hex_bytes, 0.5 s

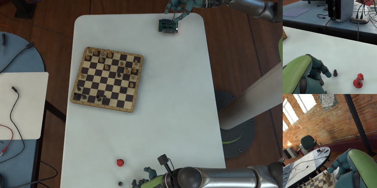R 130 755 623, -66 36 -65, -74 -18 65, 21, tips 15 21 124, 15 72 125, 6 43 74, -10 40 66, -21 39 59. L 1 909 -6, -36 85 37, 71 -1 71, 29, tips 15 -16 124, 15 -77 125, 6 -43 74, -10 -40 66, -21 -39 60. Camera 1021, 0 94 34, 100 -1 0

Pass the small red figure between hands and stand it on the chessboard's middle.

800800800800800800C728008008008008008008008008008008008008008008008BF75798B8268B97C0C848037B3800801836800800800800800800800800800800
